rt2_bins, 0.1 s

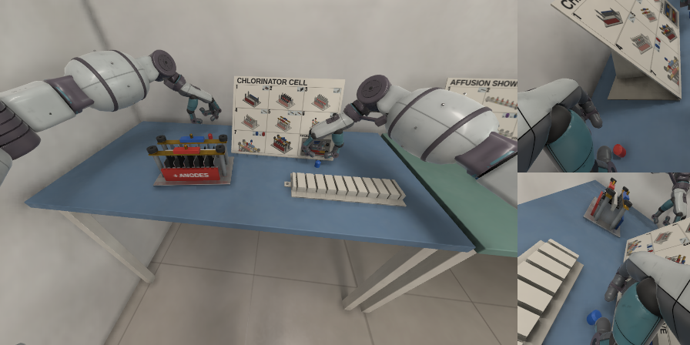R 833 17 41, 0 0 -100, -20 98 -1, 17, tips 24 32 134, 25 84 135, 8 54 93. L 856 522 86, -1 -1 -100, -80 60 0, 19, tips 24 -31 133, 25 -86 135, 9 -54 93. Camera 257 31 419, 71 28 -65, 37 -93 0

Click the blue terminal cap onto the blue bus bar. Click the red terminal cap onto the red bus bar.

0 128 128 125 128 128 128 218 128 128 128 128 128 128 128 128 128 130 129 119 128 128 129 214 128 128 128 128 128 128 128 128 128
